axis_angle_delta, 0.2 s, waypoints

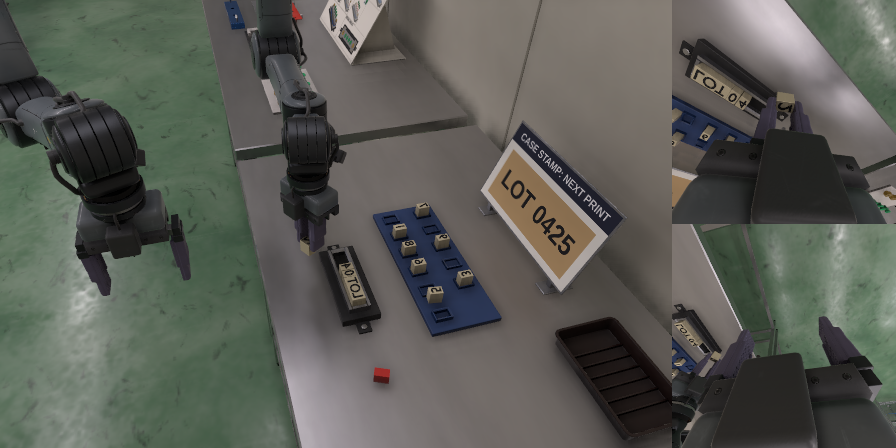R 489 -36 207, 0 0 -100, 0 -100 0, 94. L 351 220 84, 0 -1 -100, -86 -51 1, 23. Base. Camera 1001 94 712, -72 19 -67, 26 97 0

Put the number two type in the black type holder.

right position: 0.0 0.0 0.0
left position: 0.3 1.0 0.2; rotation: 0.05 -0.02 1.00 9.6; gripper: 1.7
